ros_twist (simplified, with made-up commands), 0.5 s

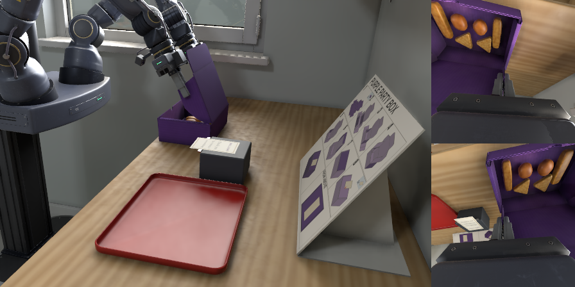R 542 -77 161, 53 -1 -85, 7 100 3, 2. L 543 141 159, 53 1 -85, -8 100 -4, 2. Base. Camera 864 -1087 437, -20 90 -38, 97 24 5

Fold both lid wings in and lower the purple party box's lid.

right_twist: {linear: {x: -0.029, y: 0.000, z: -0.038}, angular: {x: 0.01, y: -0.30, z: -0.01}}
right_gripper: {position: 0.004}
left_twist: {linear: {x: -0.026, y: 0.001, z: -0.029}, angular: {x: 0.00, y: -0.33, z: -0.01}}
left_gripper: {position: 0.004}
cmd_vel: {linear: {x: 0.000, y: 0.000}, angular: {z: 0.000}}
